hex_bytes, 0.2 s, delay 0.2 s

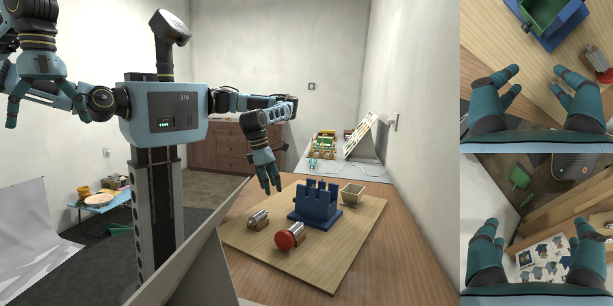R -380 60 555, 0 100 0, 79 0 61, 112, tips 19 -66 131, 19 66 131, -19 66 131, -19 -66 131. L 131 310 803, 27 96 -8, 9 -11 -99, 51, tips 18 33 131, 19 -34 132, -19 -34 131, -19 33 131. Base. Camera 416, 0 24 97, 100 0 0

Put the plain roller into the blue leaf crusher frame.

80080080080080080000080080080080080080080080080080080080078D8727EA85979E6A289F800800800800800800800800800800800800800800800
